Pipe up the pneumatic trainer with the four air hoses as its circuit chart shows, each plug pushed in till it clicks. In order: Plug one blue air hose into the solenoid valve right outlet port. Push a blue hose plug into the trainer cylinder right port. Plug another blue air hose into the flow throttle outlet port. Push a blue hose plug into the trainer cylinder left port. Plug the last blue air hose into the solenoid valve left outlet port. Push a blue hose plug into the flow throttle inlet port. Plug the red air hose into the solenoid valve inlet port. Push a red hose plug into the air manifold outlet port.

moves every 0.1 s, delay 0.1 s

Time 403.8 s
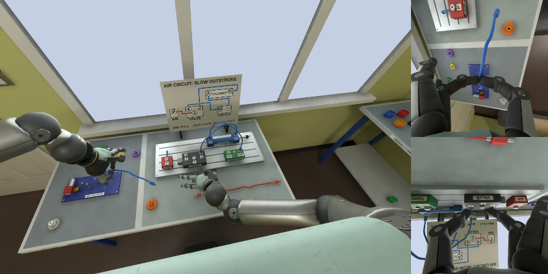C551 R495683340478571567405500469029t500475645i523602630m500522646r477602629e589623280 L409645328499597523501523403001t500511629i523418643m500493631r477418643e359557262

L502495505501501500500
L502495505
L503494506502500500500
L503494507502501500500
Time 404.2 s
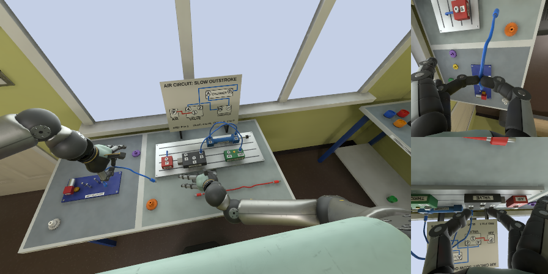C551 R495683340478571567405500469029t500475645i523602630m500522646r477602629e589623280 L410643331500597525500525403001t500511629i523418643m500493631r477418643e360557263

L503494508502501500500
L504493509502501500500
L504492510503501500500
L505492510503501500500
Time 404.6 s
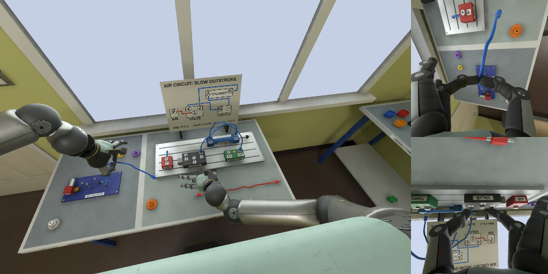C551 R495683340478571567405500469029t500475645i523602630m500522646r477602629e589623280 L411640335500596528499528404001t500511629i523418643m500493631r477418643e360556264

L506491512503501500500
L507490514504502500500e504495508
L508489516505502500500
L509489516505502500500
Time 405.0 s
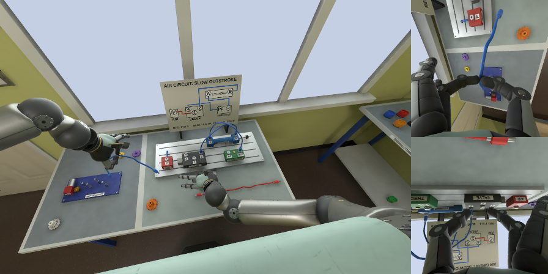C551 R495684340478571567405500469029t500475645i523602630m500522646r477602629e589623280 L413637342501594533496534406001t500511629i523418643m500493631r477418643e361555267

L513491516505502500500
L516491517506503500500
L519493516505503500500
L523494515504502500500
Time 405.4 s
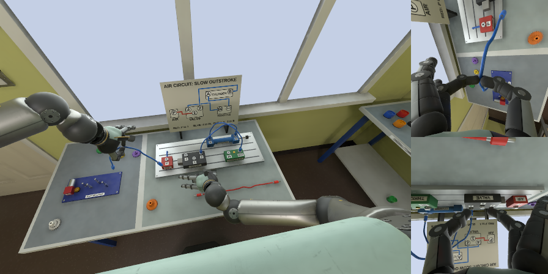C551 R495684340478571567405500469029t500475645i523602630m500522646r477602629e589623280 L420634349503592540493540409001t500511629i523418643m500493631r477418643e364556271

L527495515503501500500
L528496515503501500500
L529497514503501500500e516499523
L530497512503501500500
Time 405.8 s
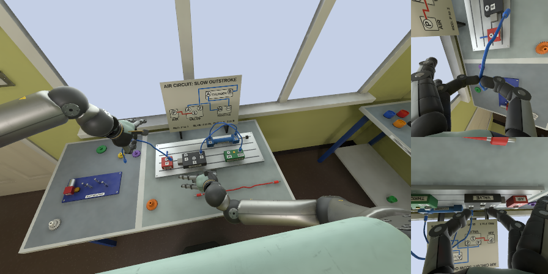C551 R495684340478571567405500469029t500475645i523602630m500522646r477602629e589623280 L431632356504590544491544411001t500511629i523418643m500493631r477418643e370556281

L531497511502501500500
L531497510502501499500
L533497510502501499500
L534497510503501500500
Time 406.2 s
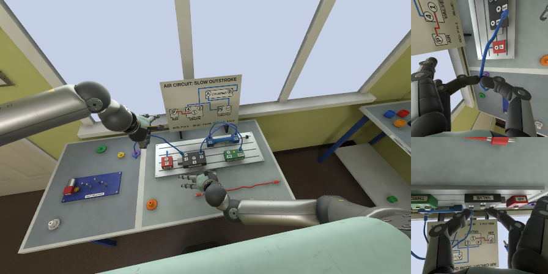C551 R495683340478571567405500469029t500475645i523602630m500522646r477602629e589623280 L445631361505588546491547412001t500511629i523418643m500493631r477418643e379556290

L533498509503501500500e524499521
Re500498502 L533499507502501500500
L532499507502501500500
L532499506502501500500
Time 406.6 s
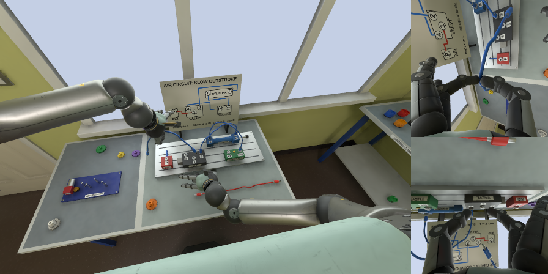C551 R495684340478570568405500469029t500475645i523602630m500522646r477602629e589623281 L459631365506587549489550414001t500511629i523418643m500493631r477418643e389556299

L532501505
L531499505501500500500
L530501505501500500500
R499499499 L528502504
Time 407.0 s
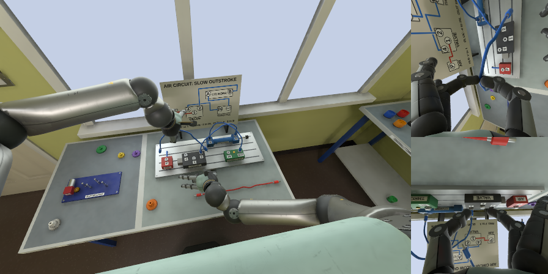C551 R495684340478571567405500469029t500475645i523602630m500522646r477602629e589623280 L472632368506586550489551414001t500511629i523418643m500493631r477418643e400557305

R493499498500502501500 L526502503501500500500
R487499497499505502500 L524502503
R480498497499508502500 L523503503501500499500
R476498498499510503500 L521503503
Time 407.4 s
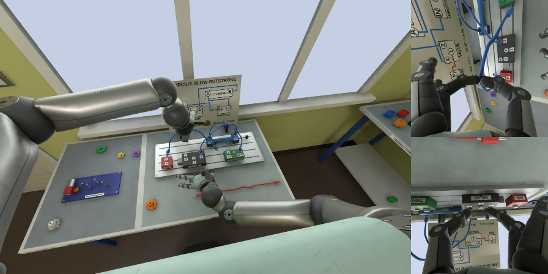C551 R490684340481571568403497476029t500475645i523602630m500522646r477602629e582626281 L483633370506586551489551415001t500511629i523418643m500493631r477418643e410559309

R475498499499510503500 L520503503501500500500
R477497502499510503500 L519502503e519500506
R479496503499510503500 L517502502501500500500
R482497504498511503500 L515501501
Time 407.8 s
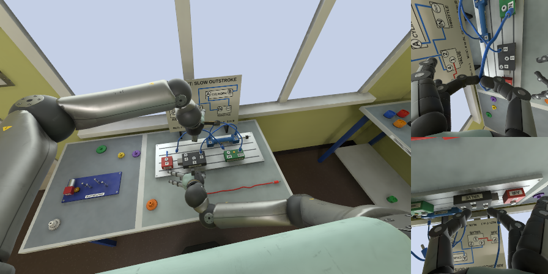C551 R480683341488571569401492491029t500475645i523602630m500522646r477602629e567629283 L492635371506585552489552415001t500511629i523418643m500493631r477418643e418560311

R485497506498511503500 L513502500
R487497508499510503500 L511502501
R490497510499510503500 L511502501
R493496511499510503500 L510502501501500500500
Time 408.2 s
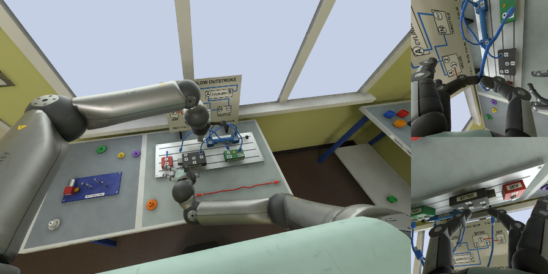C551 R475682345495572569401488507029t500475645i523602630m500522646r477602629e555629284 L497636372506585552489552415001t500511629i523418643m500493631r477418643e424561312

R494495514499510503500 L509501500
R493495518499510504500 L508501499
R492495520499510504500 L506500499
R493496521499510503500 L505500499
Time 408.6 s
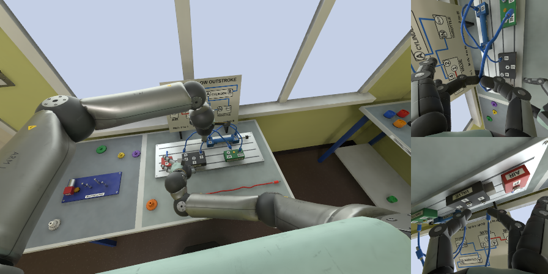C551 R472681352502574568404483522029t500475645i523602630m500522646r477602629e546628285 L500637373506585553489553416001t500511629i523418643m500493631r477418643e427562313

R495496518499508502500 L505500500
R497497513499505502500 L505500500
R499497506500503501500
hold
